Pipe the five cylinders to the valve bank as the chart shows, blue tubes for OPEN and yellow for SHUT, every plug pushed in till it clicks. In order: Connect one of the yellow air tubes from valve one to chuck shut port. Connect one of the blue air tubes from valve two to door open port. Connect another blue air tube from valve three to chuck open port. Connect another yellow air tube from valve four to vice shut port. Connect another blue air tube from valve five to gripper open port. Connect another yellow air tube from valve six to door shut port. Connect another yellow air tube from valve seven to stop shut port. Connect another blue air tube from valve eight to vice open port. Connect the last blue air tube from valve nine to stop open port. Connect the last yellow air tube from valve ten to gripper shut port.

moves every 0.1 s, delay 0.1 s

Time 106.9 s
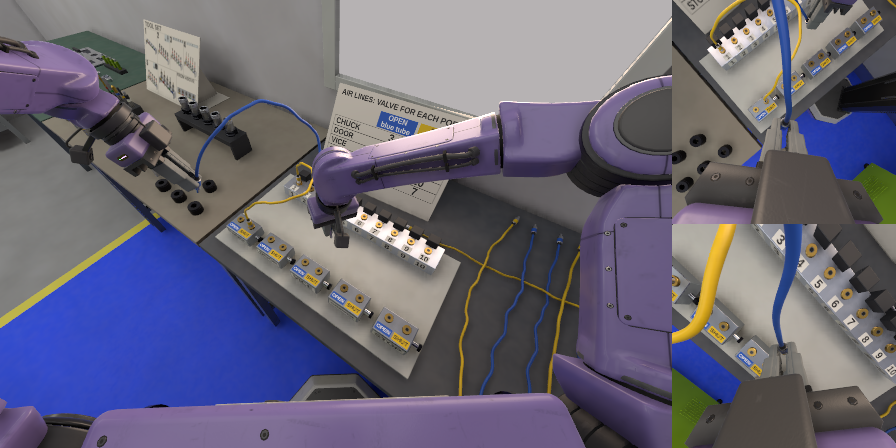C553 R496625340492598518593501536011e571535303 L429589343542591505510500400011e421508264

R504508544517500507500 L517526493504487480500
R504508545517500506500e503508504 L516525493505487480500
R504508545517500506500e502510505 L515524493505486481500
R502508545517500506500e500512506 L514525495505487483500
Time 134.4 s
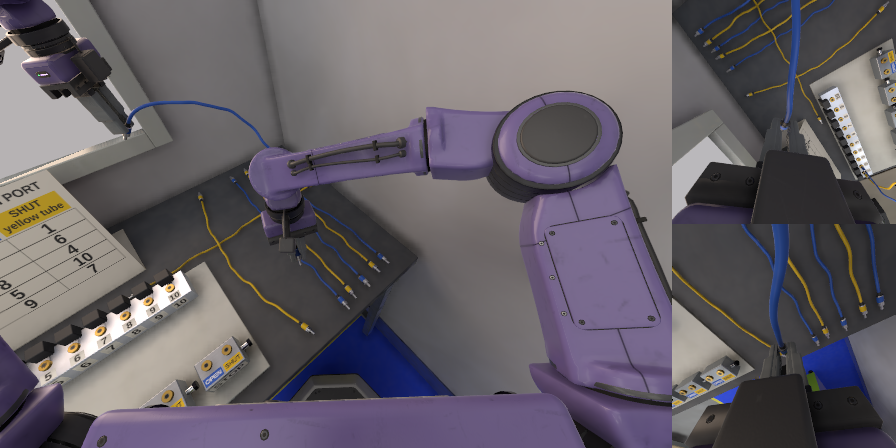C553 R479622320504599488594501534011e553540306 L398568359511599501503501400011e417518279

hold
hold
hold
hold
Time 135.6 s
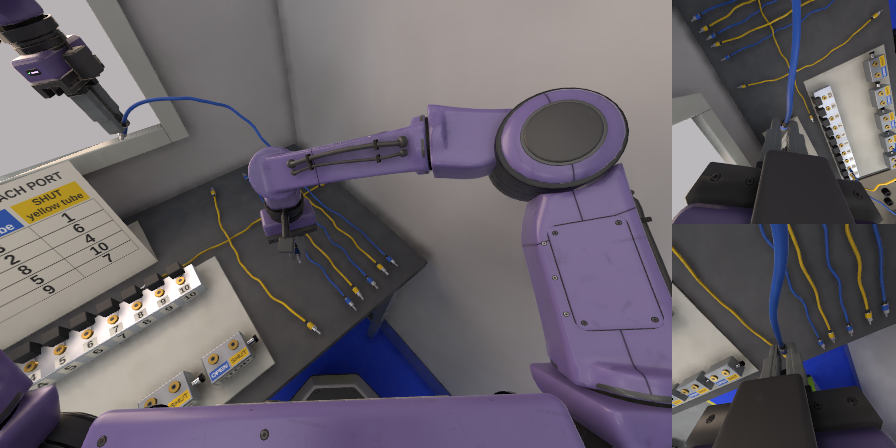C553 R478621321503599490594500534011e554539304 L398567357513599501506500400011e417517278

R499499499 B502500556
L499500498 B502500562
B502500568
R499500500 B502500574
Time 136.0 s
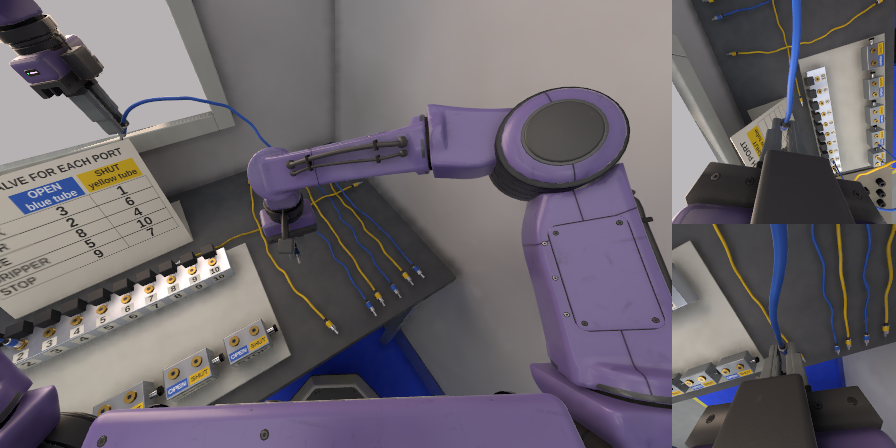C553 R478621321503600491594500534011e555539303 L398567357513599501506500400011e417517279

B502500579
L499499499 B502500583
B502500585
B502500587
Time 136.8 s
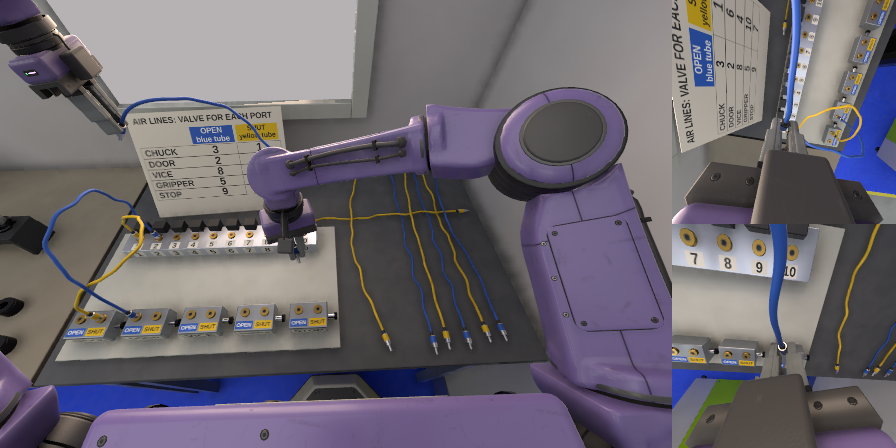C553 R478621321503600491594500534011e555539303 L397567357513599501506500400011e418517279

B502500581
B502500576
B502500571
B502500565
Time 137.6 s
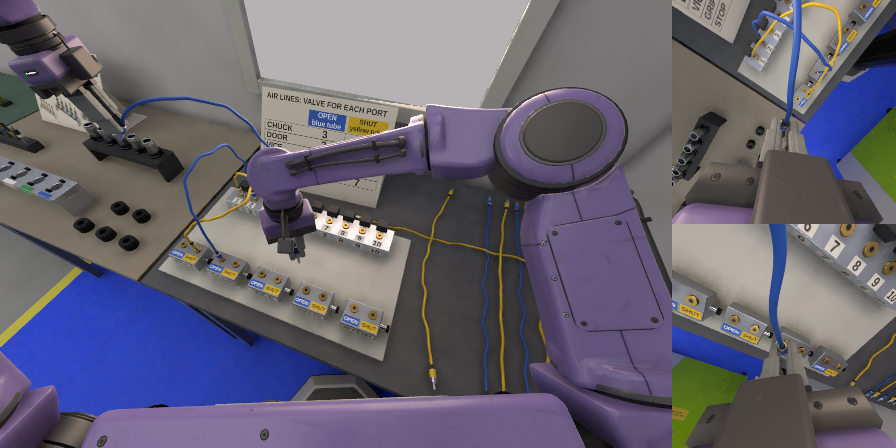C553 R478621321503600491594500534011e554539304 L397567357514599501506500400011e417517278

R502499500 L502499500 B501500526
B501500517
L502499502
R502500500 L502500501
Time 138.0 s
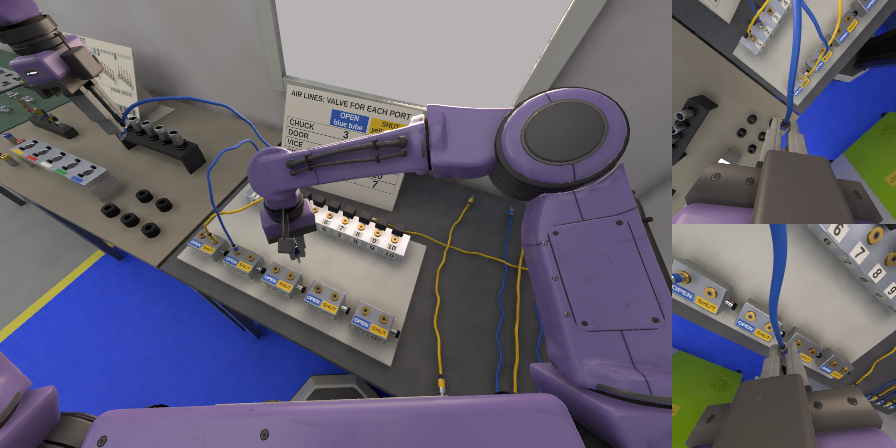C553 R478621321503600491594500534011e553539305 L398567357514599501506500400011e417517277

hold
R501500500
hold
hold
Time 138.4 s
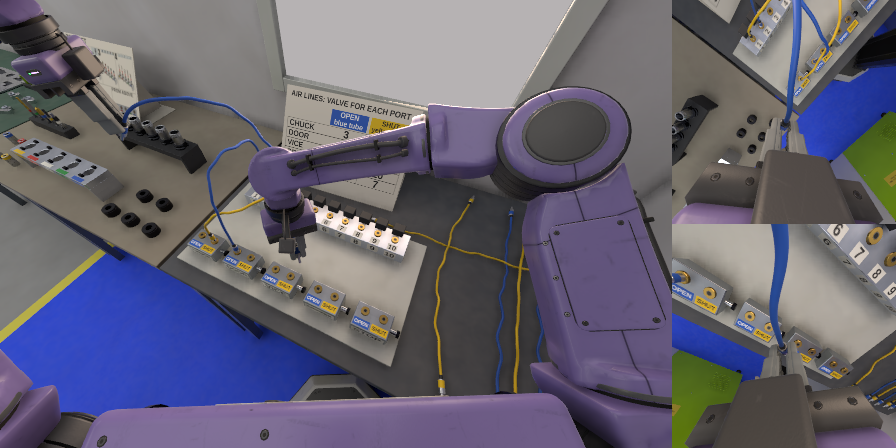C553 R478621321503600491594500534011e553539305 L398567357513599501506500400011e416517277

R501502506503499501500 L499505497500498497500
R502503513506498502500 L499511493500495493500
R504506523511497504500 L498519489501491487500
R504507530515497506500 L497525486502488483500
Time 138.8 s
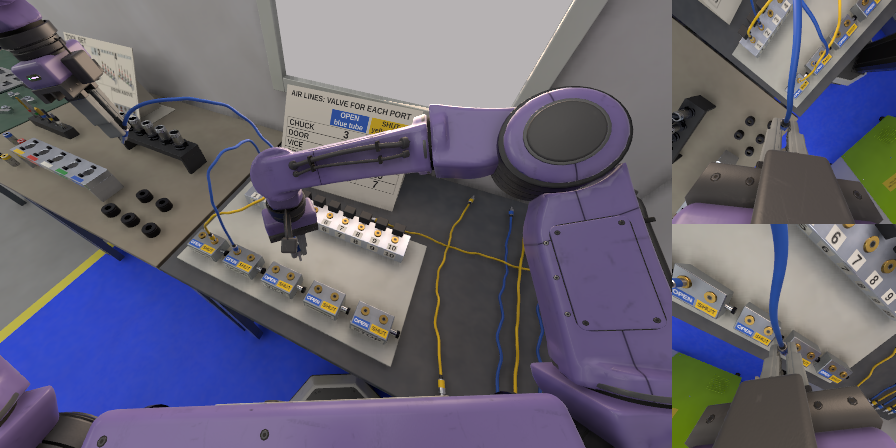C553 R479622323502600494594500535011e553539305 L398569356517598502509500400011e415517276

R505507535518496507500e515499501 L496529483503487480500
R505507537519496508500e516500501 L495530481504486479500
R506507537519496508500e516501502 L496530481505486479500
R506507538519496508500e515501501 L497530482506485479500
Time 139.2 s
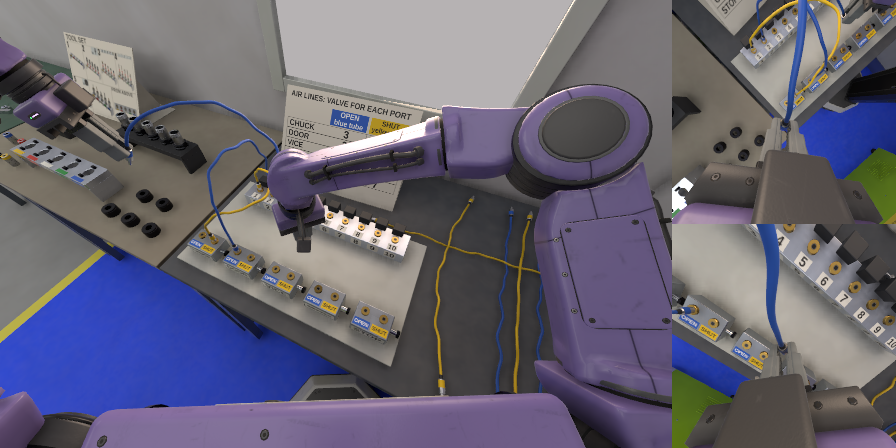C553 R480625335494599513592500539011e557538305 L396578351537592509523500403011e407516269

R506507538519496508500 L496530482506485480500
R506508538518495509500 L495530482507485480500
R505508538518495509500 L494530482508486480500
R505507538518495509500e512505503 L494531483509486481500e473512474
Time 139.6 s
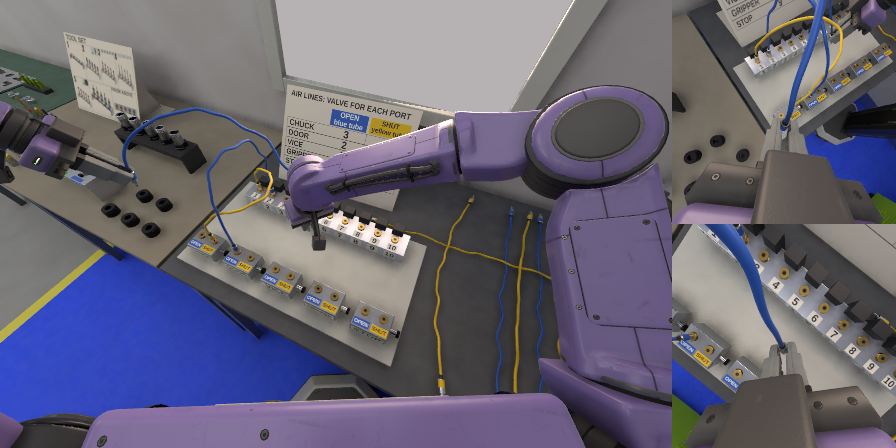C553 R482627347484593532590500543011e562539306 L395588345554581524540500408011e397518260

R501506537517496509500e507508504 L496532487508488484500e483509484
R496505538516497508500e502511505 L499534491507489487500e493505497
R488504538514498508500 L504537497504492492500e501503511
R480503538513498507500 L508541502502494497500e504504519
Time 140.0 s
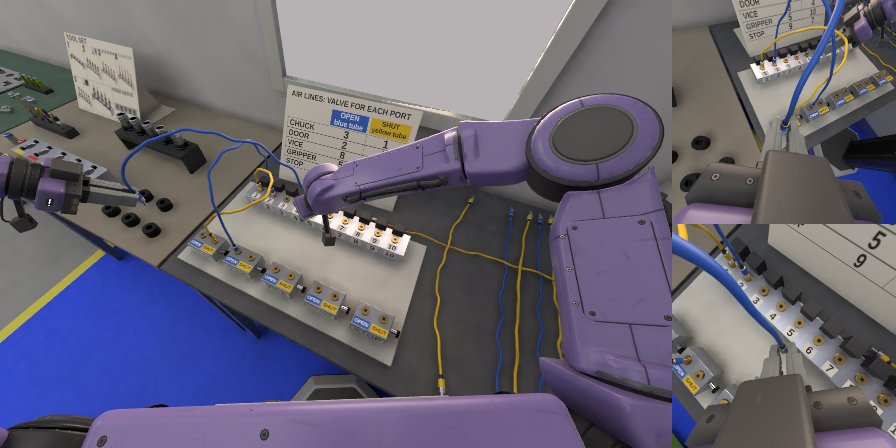C553 R482629360474584548588500548011e564541307 L394599341564567538551500414011e390521253

R473502537511499506500 L512545506499497501500e504507524
R469501536510500505500 L514547508498499504500e502511525
R468501536509500505500 L516546509497500505500e501513525
R469502534508500505500 L516544509497500505500e501514525
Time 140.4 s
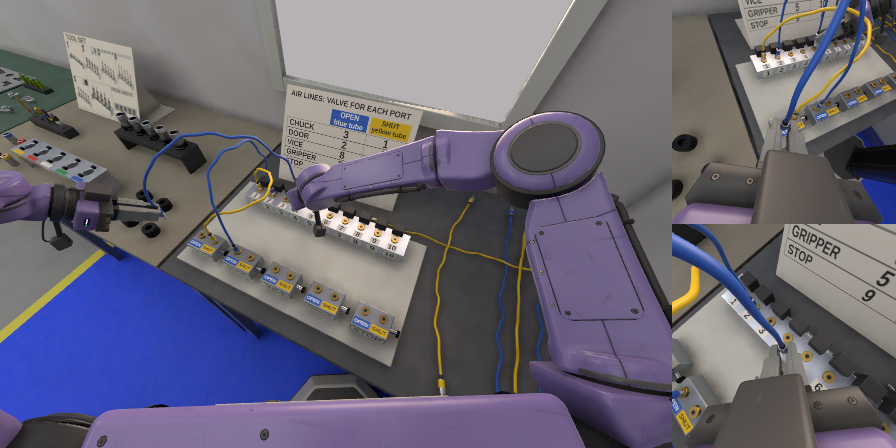C553 R473630371468576557587500549011e559547309 L398613343562567540555500416011e391523260

R474504526506500504500 L515538509e500514522
R480507518 L514532508e499513518
R485509511 L512527508e497514515
R488510508 L511525507e493516511
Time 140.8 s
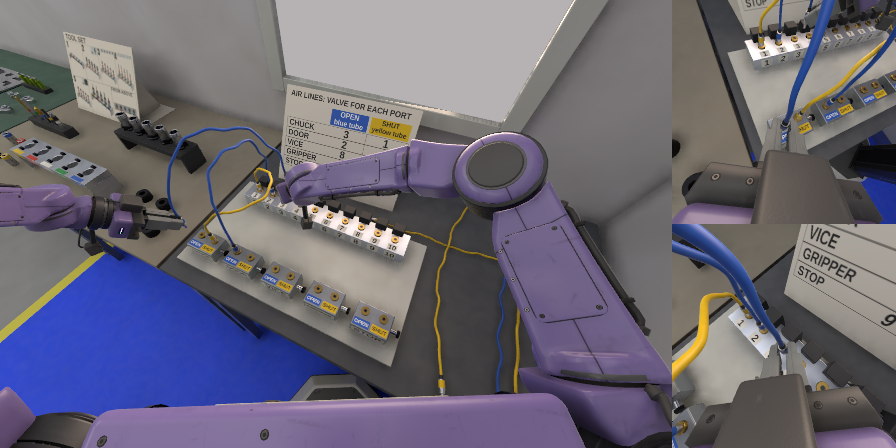C553 R465632380465571561587501549011e551554310 L402626346560570538554500416011e391528267

R490509507501500500500 L510521506
R491508506 L508518504
L505511502
hold
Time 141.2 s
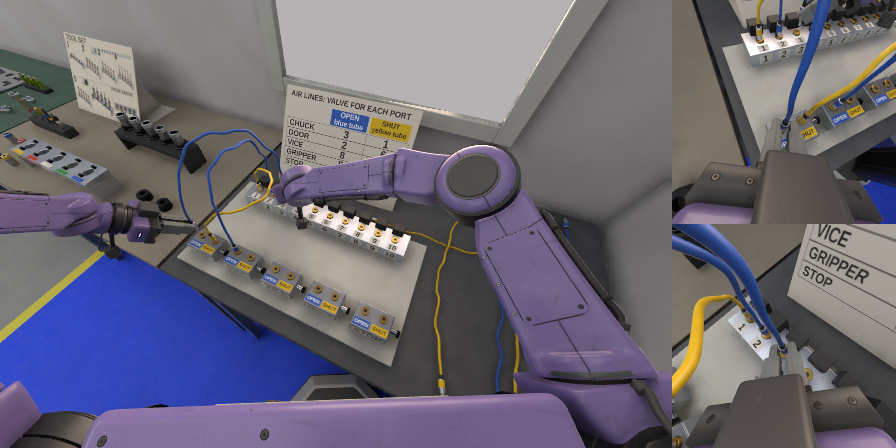C553 R462635382465571562587500549011e547558311 L406633348560570539555500416011e389533271

hold
hold
hold
R500503500 L500504501
R499507500 L500508502
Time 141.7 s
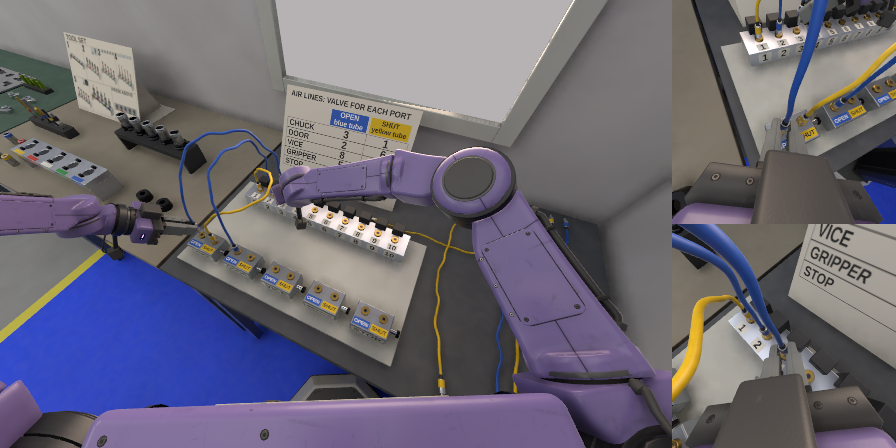C553 R461635382465570562587500549011e546559311 L406633348560570539555500416011e389534271

R499510500 L500511502
R499511500 L500512501
R500509500 L500510500
R501506499 L500507499
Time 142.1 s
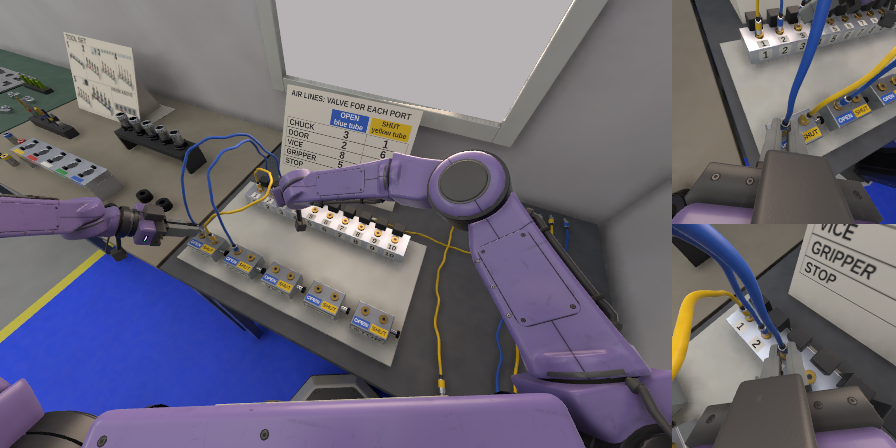C553 R461638382465571562587500549011e545560311 L406636349560570539555500416011e388536272

R501504499 L500505499
hold
hold
R500502500
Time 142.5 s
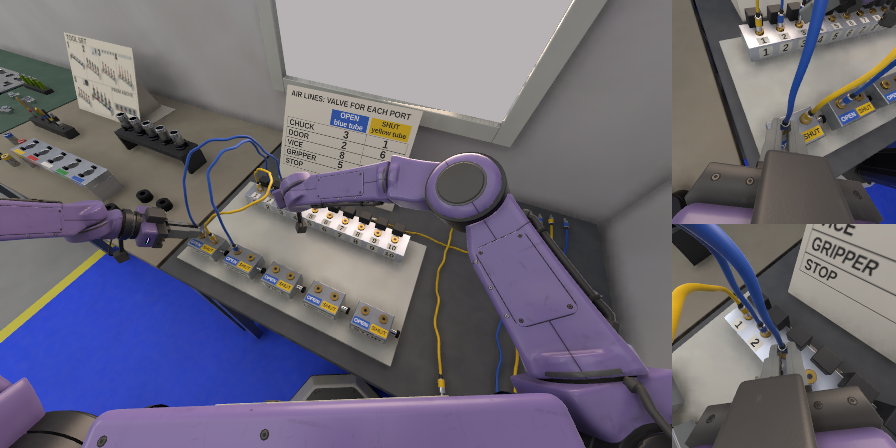C553 R461639382465570562587500549011e544561311 L406638349560570539555500416011e387537273

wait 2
R500506500 L501505500
R500510499 L501508500
R500513499 L501512500
R500514499 L501514500
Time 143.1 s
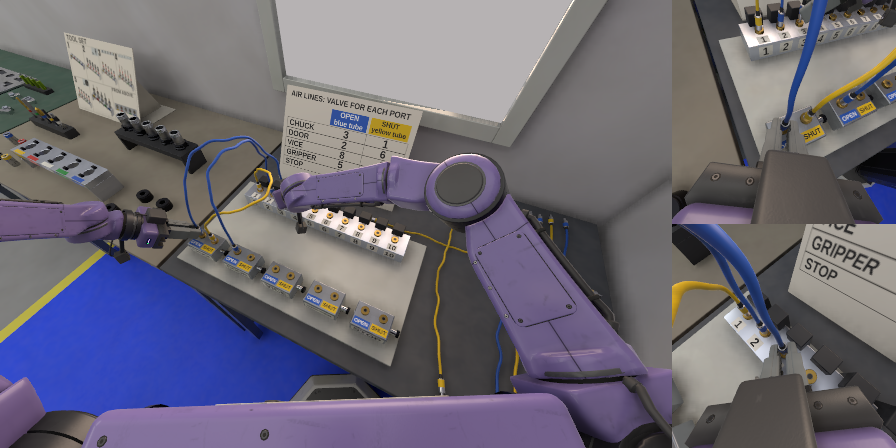C553 R461640383465570562587500549011e544562311 L406639349560570539555500416011e387538273

R499513500
L501511501
R499509500 L501509500498500501500
hold
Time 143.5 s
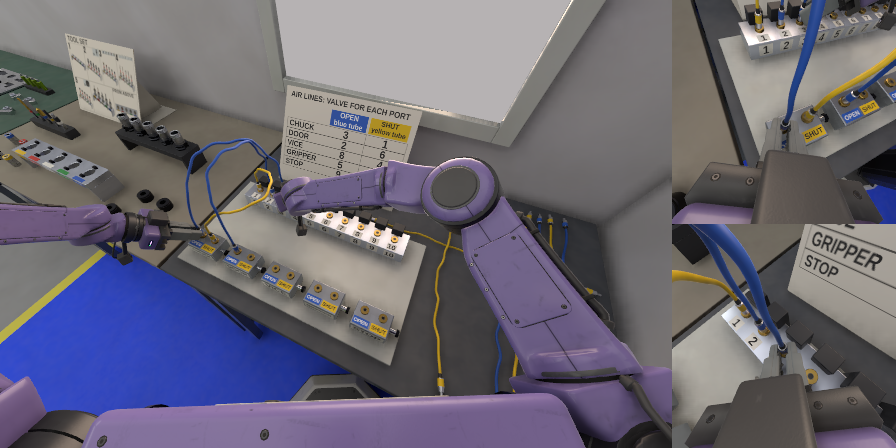C553 R461642383465569563587500549011e543563312 L405640350560569540555501416011e386540274

R500506500 L501507501
R500503500 L501504501
R500501500 L501502500
R500498499 L501500500
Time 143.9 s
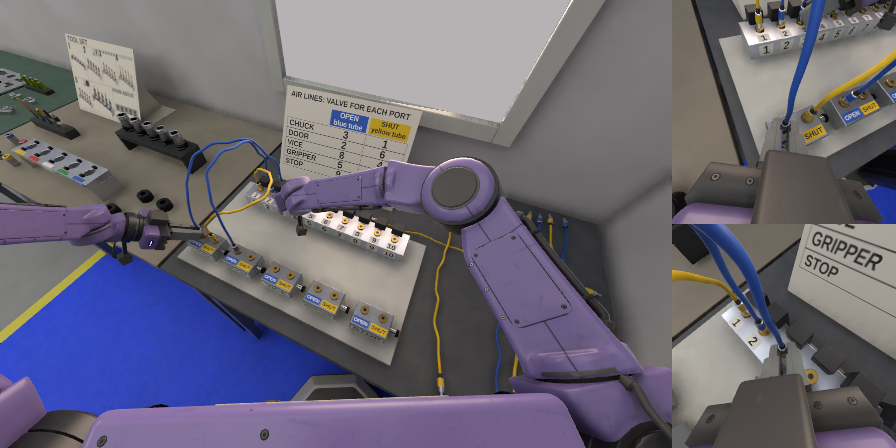C553 R461641383465569563587500549011e543563312 L405640349560570540555501417011e386539274

L501499500
hold
R500498499
hold
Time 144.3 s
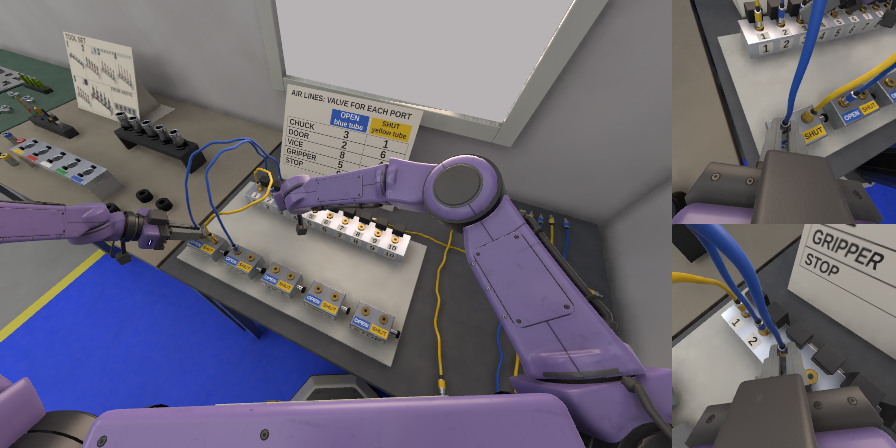C553 R461641382465570562587500549011e544562310 L406640348559571539555500416011e387538273

hold
R500498499500500501514 L501499500500500500514
R500498499500500501508 L501499500500500500508
hold
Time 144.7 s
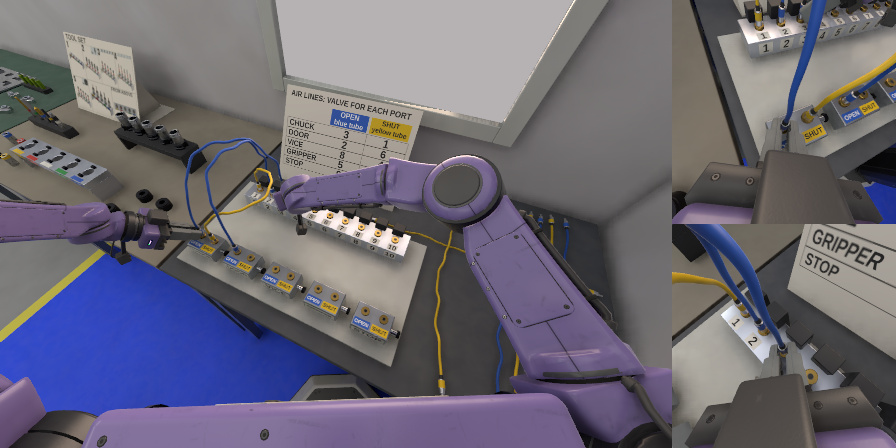C553 R461641382465571562587500549017e544562310 L406640348559571539555500416011e387538273

hold
R502500499 L498498498
R503497496 L492493495
R506491490 L485485490
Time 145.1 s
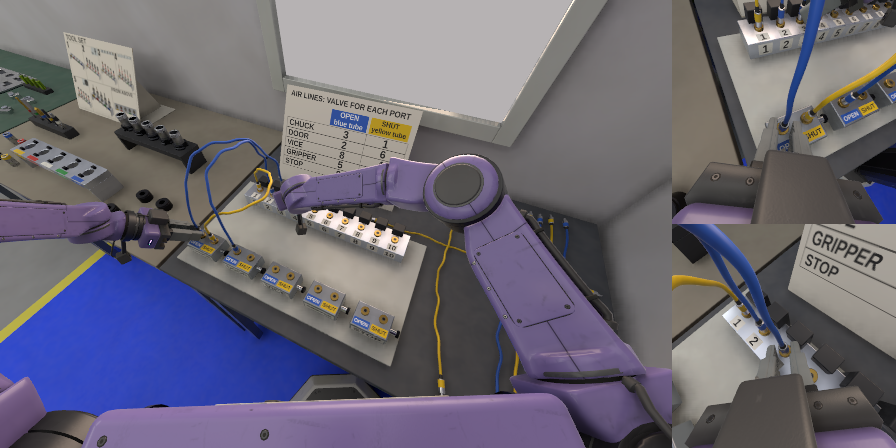C553 R461641382465570562587501549019e544562311 L406640349559571539555500416019e387538273

R509485483 L478477485
R512480478500500500505e519477499 L475472483500501501505
R513479475 L475468484499503502500
R514478475498500499500 L479467488498505503500e510480491
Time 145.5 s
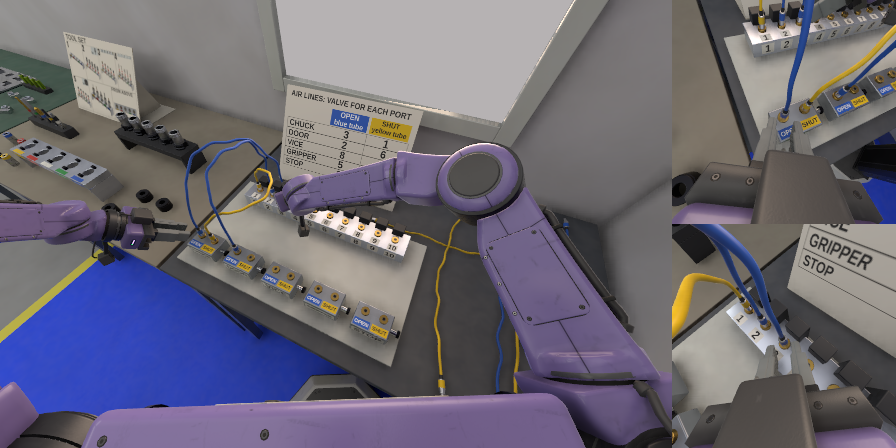C553 R464637378465570562587501549024e548556311 L400634345559571539555500416024e386534268

R515478476497500498500 L485466493497507505500
R517478476495499497500 L492467499496510507500
R519477476493499496500 L499466505495513510500
R520477476491499495500 L505466510494516512500
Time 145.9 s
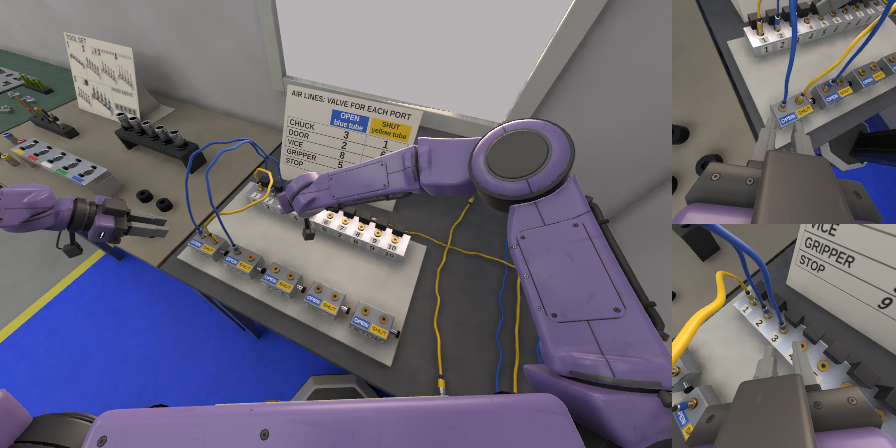C553 R468630370466572560587501549024e554548309 L394623342558574533549500413024e390528266

R522477476489498494500 L509465513494518514500
R524478476487498492500e524483492 L510466514494519515500
R525478477486497492500 L510466516495519515500
R525478477484497491500 L510466516496519516500
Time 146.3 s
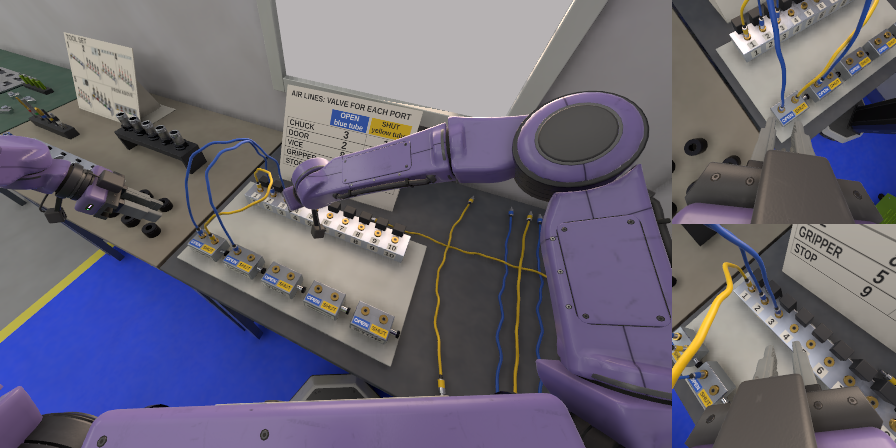C553 R475623362470580552586500550024e561540306 L396612345551584518532500405024e399522271

R526478476484497490500 L510466517497519516500
R525478476483497490500 L510465517498519516500e531494515
R524478475483497490500 L509465518499519516500e530495514
R524478475483497490500 L509465518500519516500e529496513
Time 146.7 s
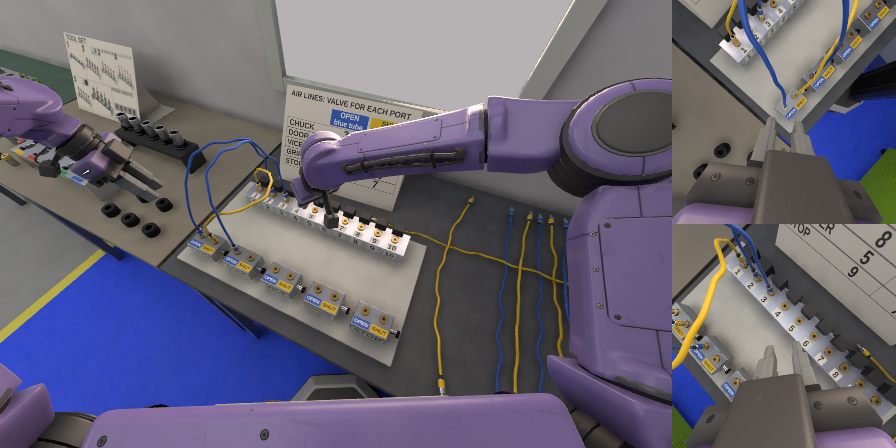C553 R483615355477590537585500553024e568536304 L399601350538593504511500401024e409520276

R525477476483498490500 L509465520501519516500
R526476476484498489500 L508465520502519516500
R526476477484497489500 L508465519502519516500
R525475478484497489500e504493494 L508465518503519515500
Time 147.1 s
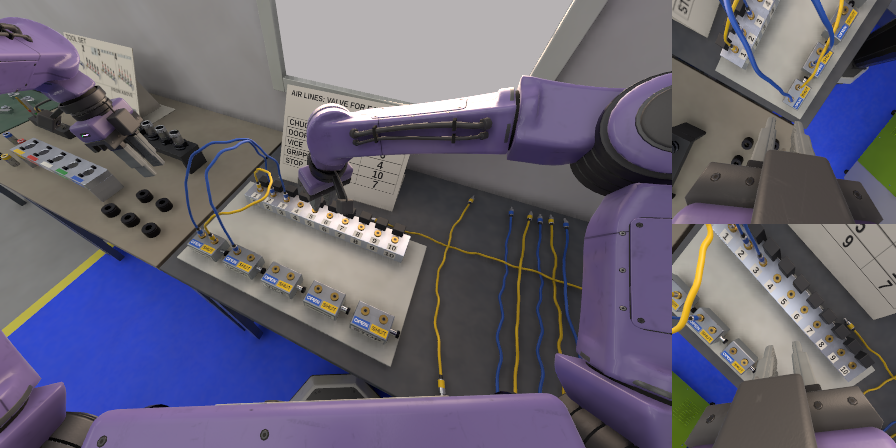C553 R492608347487597520584500555024e572534302 L401589357521598498489501401024e418519280

R525476478484497489500 L509464519504519515500
R522478481485498491500 L509466519504518514500
R517483484488498493500 L509472516504515512500
R511489490492499495500 L507481511503510508500
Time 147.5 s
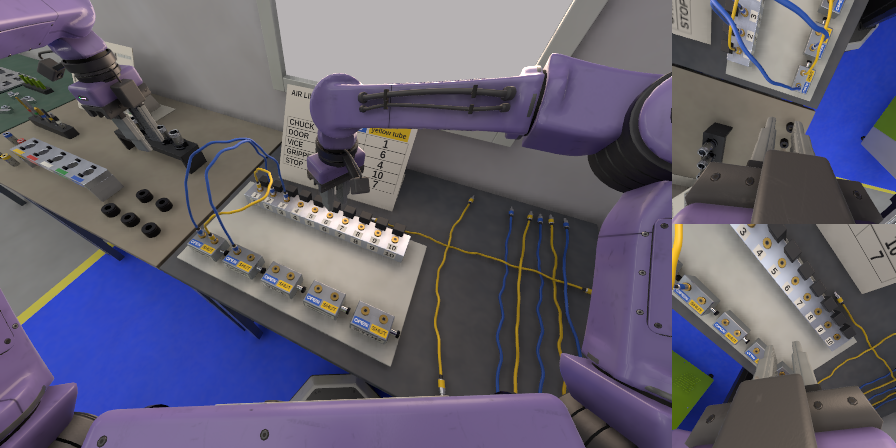C553 R500600340498600503582500557024e574531299 L404578363503600499468500405024e424518282

R506494494 L503490506
L501496503
hold
hold
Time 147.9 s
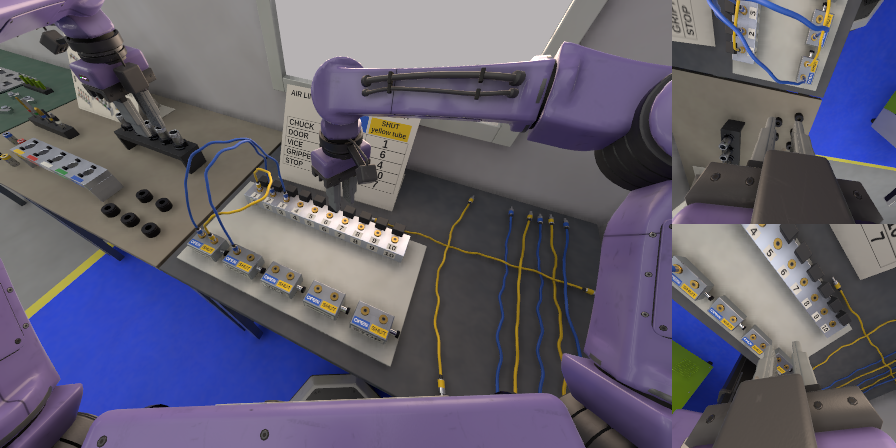C553 R503597337502600496582500558024e573529299 L406573366496600502460500408024e427518283

hold
hold
B500500495
B500500486
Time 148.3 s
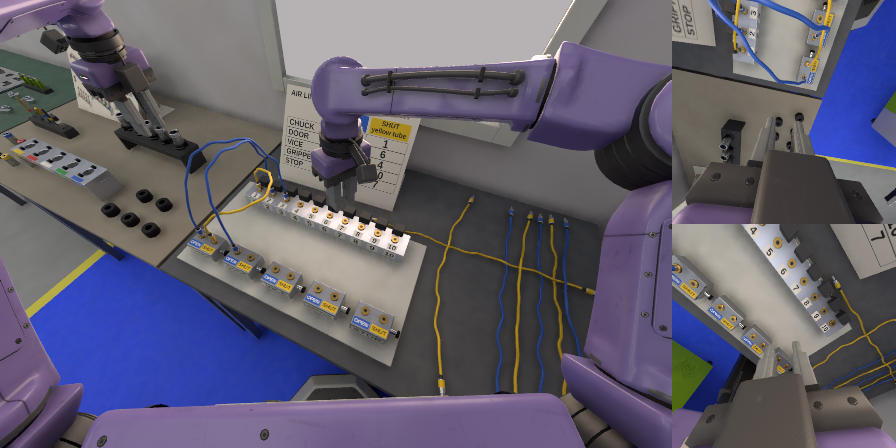C553 R503597337502600496582500558024e573529299 L406573366496600502460500408024e427518283

B499500474
R502500501 L502500501 B499500463
B499500453
R503500500 L503499500 B499500444
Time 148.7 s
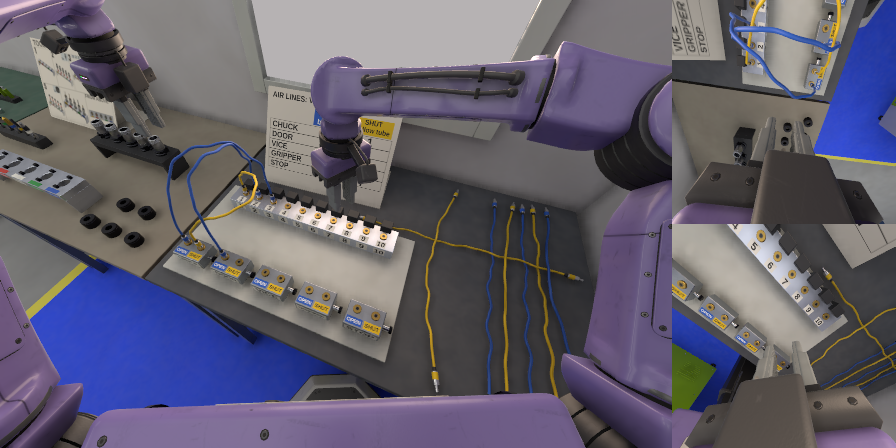C553 R503597337502600496582500558024e572529300 L406573366497600502460500408024e427518282

B499500436
L502499500500501500500 B499500429
B499500424
B498500420
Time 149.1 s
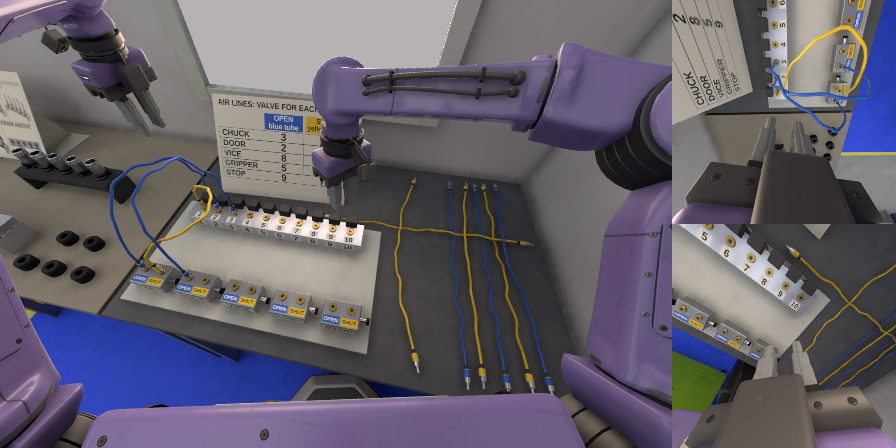C553 R503597337502600496582500558024e574529299 L406573366497600502460500408024e428518283

L501500500 B498500417
R501499499 B498500415
B499500414
B499500416
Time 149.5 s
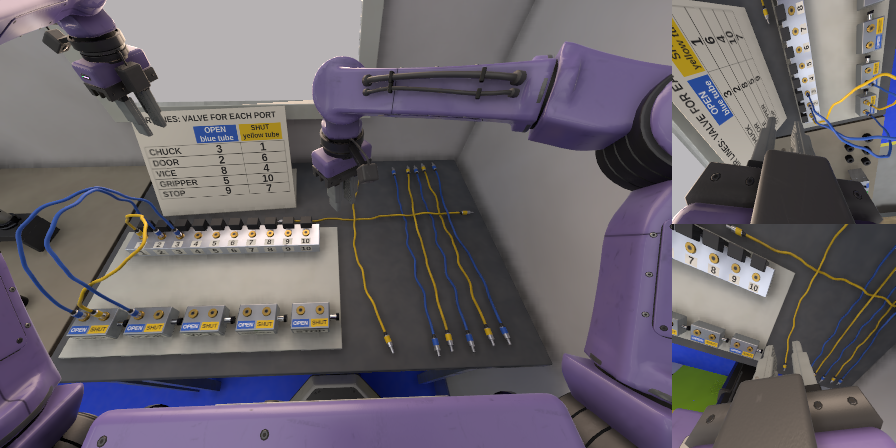C553 R503597337502600496582500558024e571529301 L406573366497600502459500409024e425518281

B499500419
B498500424
B498500429
B499500436
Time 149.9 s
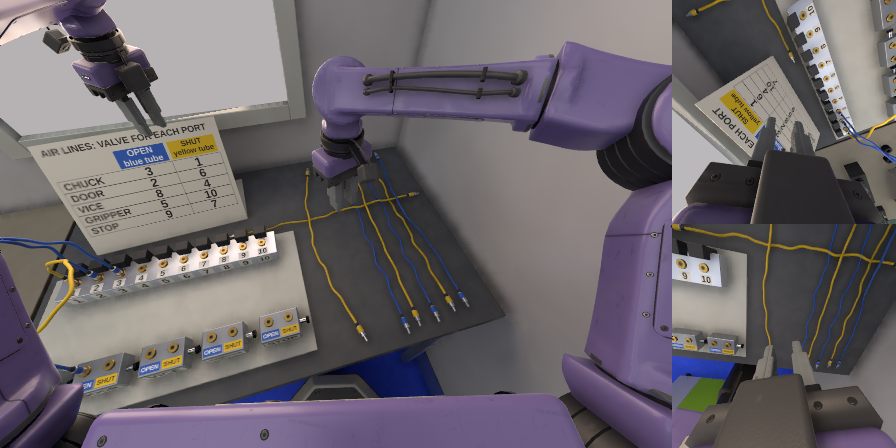C553 R503597337502600496582501558024e572529300 L406573366496600502459500409024e426518281

R499500499 B499500444
L499500500 B499500453
B499500463
L498500498 B500500474
